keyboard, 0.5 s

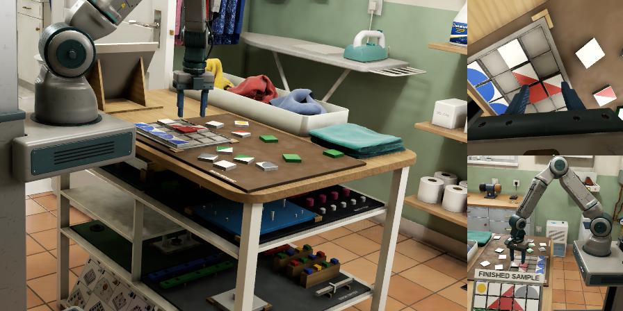R -85 457 1844, 0 100 0, 93 0 36, 57. Base. Camera 523, 3 30 95, 100 -8 0

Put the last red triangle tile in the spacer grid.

> d103 f2 s1 e40
